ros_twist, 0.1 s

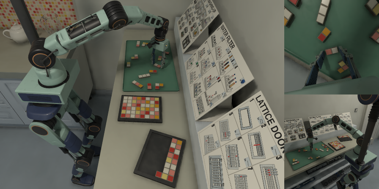R 554 357 34, 0 0 -100, -84 54 0, 58. Base. Camera 515 -697 835, -4 69 -73, 100 7 1

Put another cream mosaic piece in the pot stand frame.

twist: {linear: {x: 0.003, y: -0.002, z: -0.010}, angular: {x: 0.00, y: 0.00, z: 0.00}}
gripper: {position: 0.058}
cmd_vel: {linear: {x: 0.000, y: 0.000}, angular: {z: 0.00}}
